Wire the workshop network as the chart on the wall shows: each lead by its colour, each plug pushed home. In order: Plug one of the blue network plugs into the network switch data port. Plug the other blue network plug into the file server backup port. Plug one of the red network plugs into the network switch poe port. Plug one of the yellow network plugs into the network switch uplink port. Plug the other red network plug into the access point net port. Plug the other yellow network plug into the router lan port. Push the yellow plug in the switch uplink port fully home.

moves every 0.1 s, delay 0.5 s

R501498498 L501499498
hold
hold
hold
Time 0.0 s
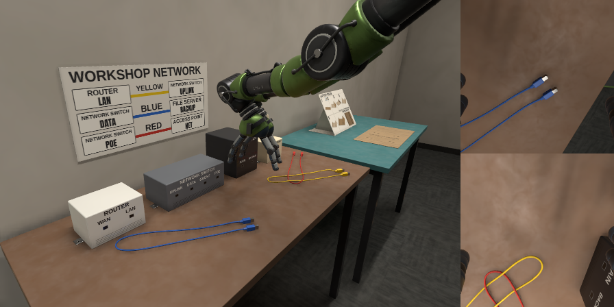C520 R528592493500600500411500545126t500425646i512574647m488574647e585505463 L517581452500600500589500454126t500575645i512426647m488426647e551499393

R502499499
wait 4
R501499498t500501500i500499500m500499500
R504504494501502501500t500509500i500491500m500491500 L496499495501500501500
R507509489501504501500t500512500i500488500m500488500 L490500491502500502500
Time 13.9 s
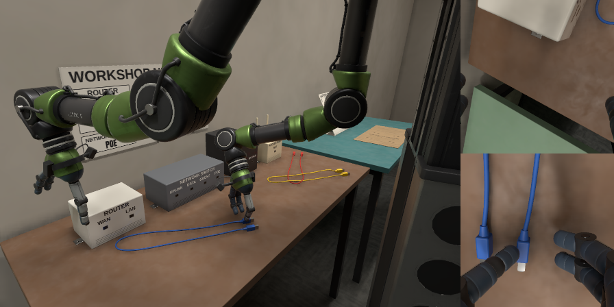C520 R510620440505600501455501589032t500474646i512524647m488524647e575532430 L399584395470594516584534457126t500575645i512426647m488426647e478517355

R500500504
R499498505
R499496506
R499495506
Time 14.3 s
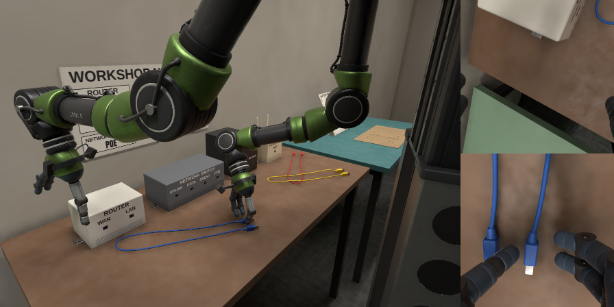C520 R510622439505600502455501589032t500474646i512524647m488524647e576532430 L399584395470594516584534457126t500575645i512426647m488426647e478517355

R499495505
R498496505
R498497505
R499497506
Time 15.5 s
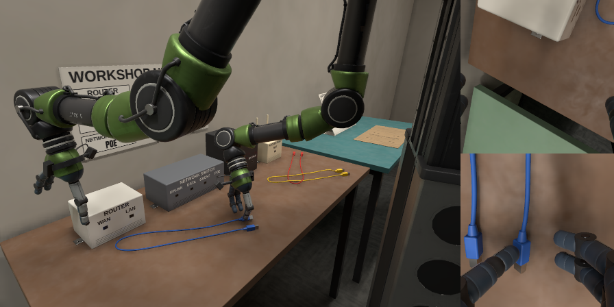C520 R509620444505600501455501589032t500474646i512524647m488524647e573533431 L399584395470594516584534457126t500575645i512426647m488426647e478517355

R500500503
hold
hold
hold
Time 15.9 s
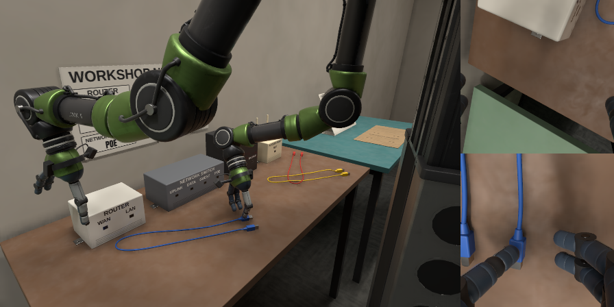C520 R508620446505600501455501589032t500474646i512524647m488524647e572532431 L399584395470594516584534457126t500575645i512426647m488426647e478517355

hold
hold
Rt500500499
R501501500
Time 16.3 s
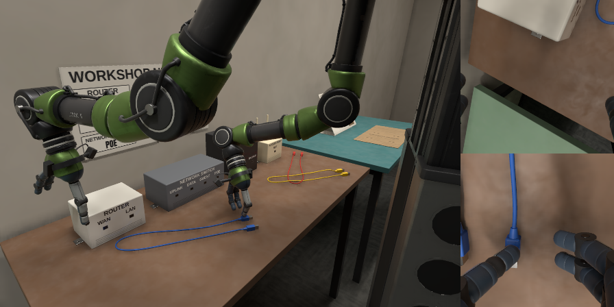C520 R508620447505600501455501589032t500475646i512524647m488524647e572532431 L399584395470594516584534457126t500575645i512426647m488426647e478517355

hold
R500500501
R500500502t500500501
R500501503
R500501504
R500501504500500500500
R500501504
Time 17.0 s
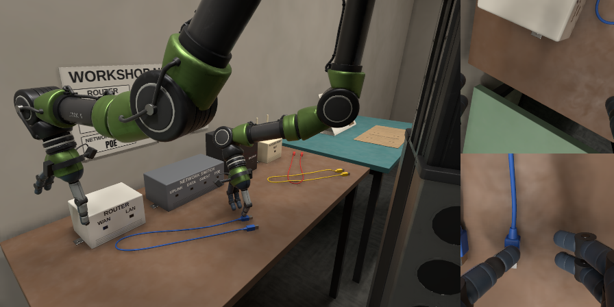C520 R508620447505600501455501589032t500475645i512524647m488524647e571532431 L399584395470594516584534457126t500575645i512426647m488426647e478517355

R500500504 L501499500
R500500504
Rt500502500
R500501502
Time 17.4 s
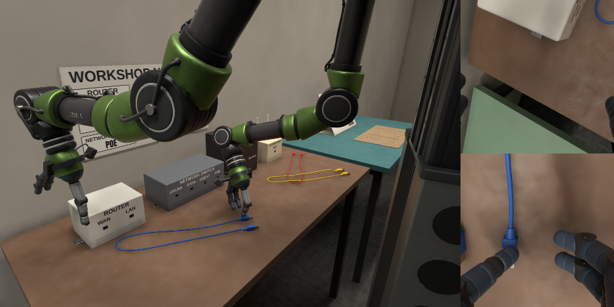C520 R508620448505600501455501589033t500474646i512524647m488524647e571532432 L399584395470594516584534457126t500575645i512426647m488426647e478517355

hold
R501501501
hold
Rt500499500
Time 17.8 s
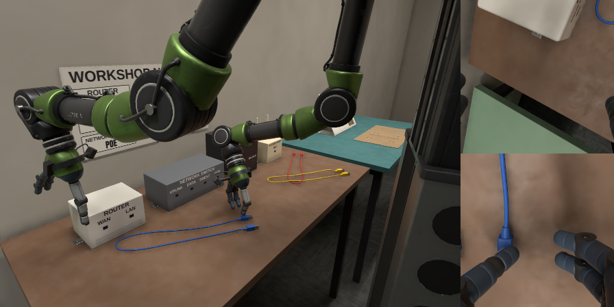C520 R507620450505600501455502589031t500475646i512524647m488524647e570532432 L399584395470594516584534457126t500575645i512426647m488426647e478517355

hold
Rt500498500
hold
R500500500t500498500
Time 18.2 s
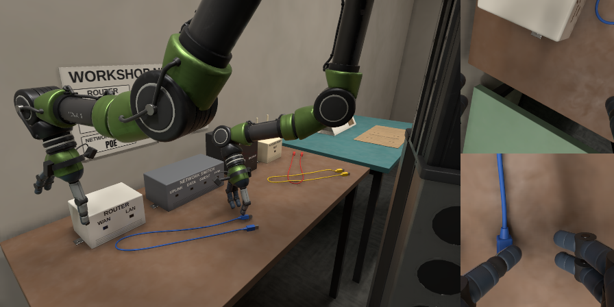C520 R507620450505600501455501589030t500477646i512524647m488524647e570532432 L399584395470594516584534457126t500575645i512426647m488426647e478517355

R500500501t500498500
R500500503t500498500
R500500503
hold
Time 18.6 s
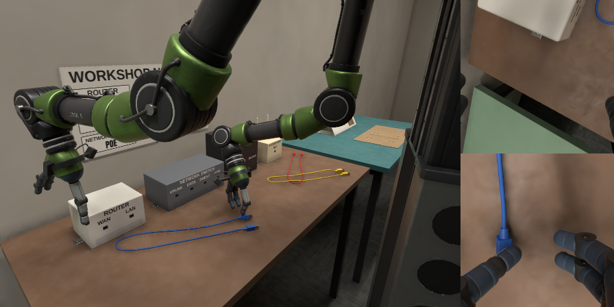C520 R507620450505600501455501589031t500476645i512524647m488524647e570532432 L399584395470594516584534457126t500575645i512426647m488426647e478517355

R500500501
Rt500500501
hold
Rt500501500
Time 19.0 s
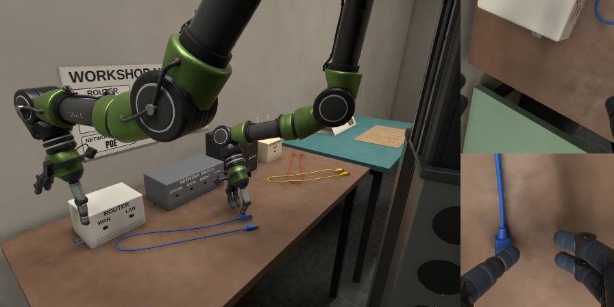C520 R507621451505600501455501589032t500474645i512524647m488524647e569532433 L399584395470594516584534457126t500575645i512426647m488426647e478517355

hold
R501499499
R502499498
R502499496
R502499495
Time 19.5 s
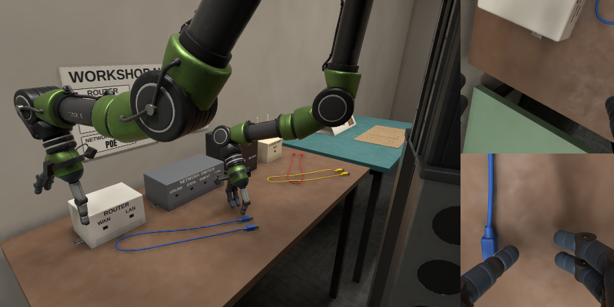C520 R507621451505600501455501589032t500475645i512524647m488524647e569532433 L399584395470594516584534457126t500575645i512426647m488426647e478517355

R502498495
R502498494
R502499494
R502499494
R502499494
R502499495
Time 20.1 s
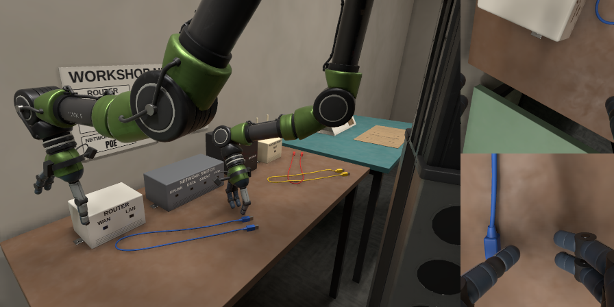C520 R507620450505600501455501589032t500475645i512524647m488524647e570532432 L399584395470594516584534457126t500575645i512426647m488426647e478517355

R502500496
hold
hold
hold
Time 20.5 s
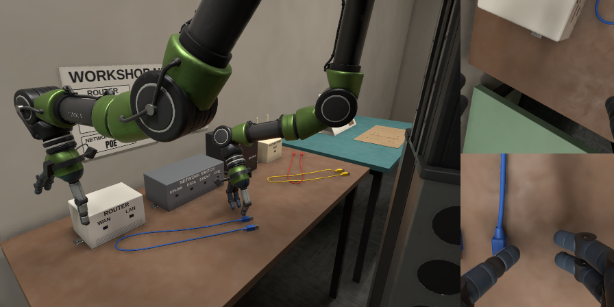C520 R508620448505600501455501589032t500475645i512524647m488524647e571532432 L399584395470594516584534457126t500575645i512426647m488426647e478517355

hold
R501498499
R502497498
R502497498
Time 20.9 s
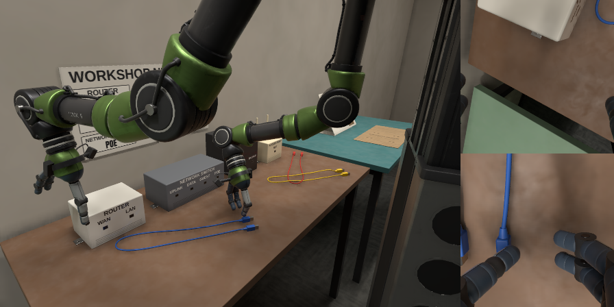C520 R508620447505600501455501589032t500475645i512524647m488524647e571532431 L399584395470594516584534457126t500575645i512426647m488426647e478517355

R502497498
R501497498
R501497498
hold
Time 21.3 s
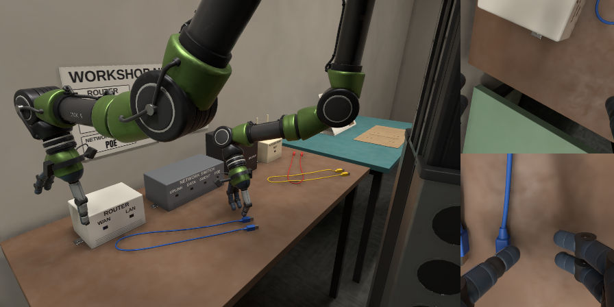C520 R508620447505600501455501589032t500475645i512524647m488524647e572532431 L399584395470594516584534457126t500575645i512426647m488426647e478517355

hold
hold
R501500498t500504500i500495500m500495500
R502500496502500501500t500505500i500494500m500494500
